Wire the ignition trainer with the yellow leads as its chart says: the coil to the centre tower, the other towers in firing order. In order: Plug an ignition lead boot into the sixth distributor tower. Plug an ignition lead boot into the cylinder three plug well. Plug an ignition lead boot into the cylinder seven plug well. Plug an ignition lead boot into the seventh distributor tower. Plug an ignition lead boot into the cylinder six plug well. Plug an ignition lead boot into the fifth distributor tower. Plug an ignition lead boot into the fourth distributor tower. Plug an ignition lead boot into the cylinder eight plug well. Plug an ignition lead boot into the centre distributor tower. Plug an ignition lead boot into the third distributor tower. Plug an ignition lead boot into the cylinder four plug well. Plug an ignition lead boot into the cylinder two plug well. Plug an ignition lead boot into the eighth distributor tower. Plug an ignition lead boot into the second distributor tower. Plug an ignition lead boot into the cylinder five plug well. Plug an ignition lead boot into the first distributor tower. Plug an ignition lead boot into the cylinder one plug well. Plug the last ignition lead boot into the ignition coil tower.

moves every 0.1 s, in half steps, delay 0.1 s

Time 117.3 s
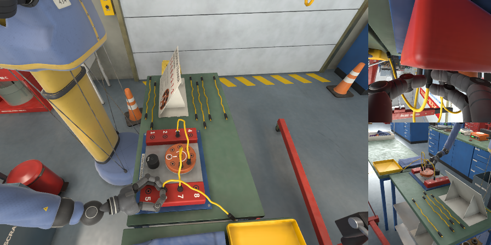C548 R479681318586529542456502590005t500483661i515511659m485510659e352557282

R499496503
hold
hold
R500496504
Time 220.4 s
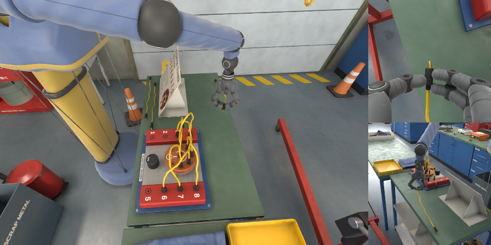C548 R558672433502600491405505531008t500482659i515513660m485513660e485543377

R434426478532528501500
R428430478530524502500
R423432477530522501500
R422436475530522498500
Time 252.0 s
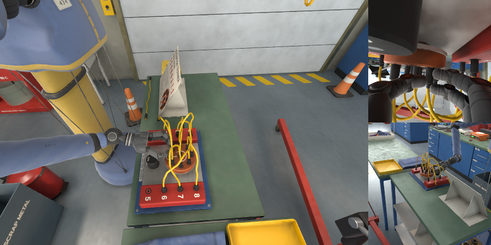C548 R486673364595532498501504600006t500484660i515514662m485511660e376575288

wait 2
Rt500514491i500487493m500490494
R499496503t500504498i500496499m500497499
Rt500499500i500501500m500501500
Rt500497500i500503500m500502500
Rt500496500i500504500m500504500
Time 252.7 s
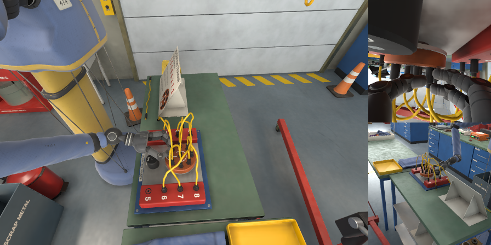C548 R486673364595532498501504600008t500483661i515515662m485512660e375575288

Rt500495500i500505500m500505500
Rt500491499i500509499m500512500
Rt500494499m500510500
Rt500496499i500505499m500507500
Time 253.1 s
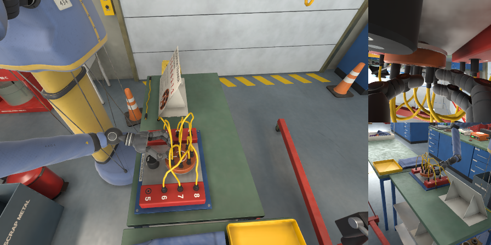C548 R487673364595532498501504600022t500476660i515522661m485520660e375575288

Rt500500499i500501499
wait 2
R496496502
R490490503
R479482502
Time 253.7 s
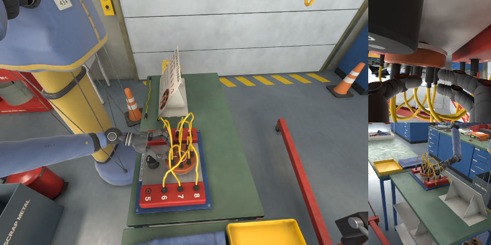C548 R486673363595532498501504600027t500474659i515524660m485524660e375575288

R456464502504498503500e464462483
R440448506511496508500e442438476
R438444523526498520500
R442450541542502533500
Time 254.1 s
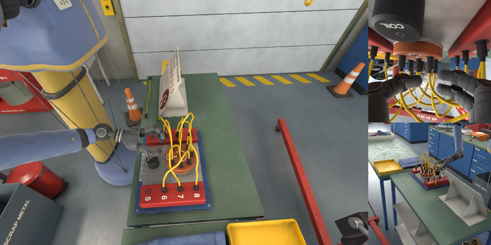C548 R476665364593537501500498600027t500474659i515524660m485524660e367567285

R456462554549504538500
R471476562549506538500
R479484565547508539500
R485490566544510538500
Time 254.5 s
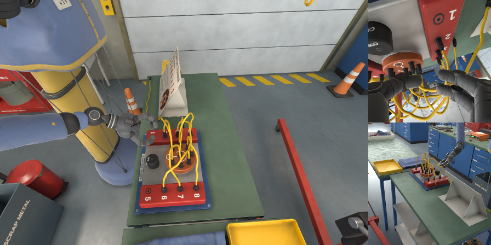C548 R467658377581557514510464593027t500475659i515524660m485524660e355552280

R489496571541512540500
R493498573539512541500
R495500573536514540500
R500506565530516541500
